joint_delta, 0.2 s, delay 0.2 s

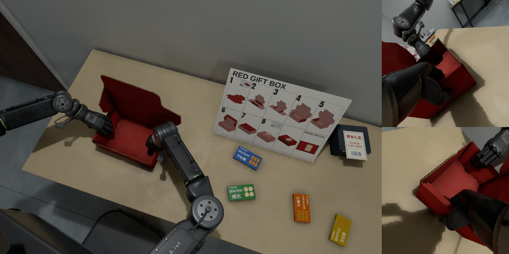R joints 74 21 -88 80 88 -69 -42, 509 -23 23, 5 -30 -95, -14 94 -31, 5, tips 14 32 102, 16 50 104, 4 50 105, -10 49 101, -23 49 91. L joints 51 63 -64 100 109 -57 -61, 462 215 42, 2 -11 -99, -14 98 -12, 15, tips 13 -26 103, 19 -54 105, 3 -55 104, -11 -55 102, -23 -53 92. Torso joints 663. Base. Camera 286 -288 1027, 34 19 -92, 48 -88 0

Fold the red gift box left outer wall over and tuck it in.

R499493492492491498506495t504527486i501484493m500490496r500497499l500500500 L508490492500477495521503t500502500i500498500m500498500r500499500l500498500 B500500500
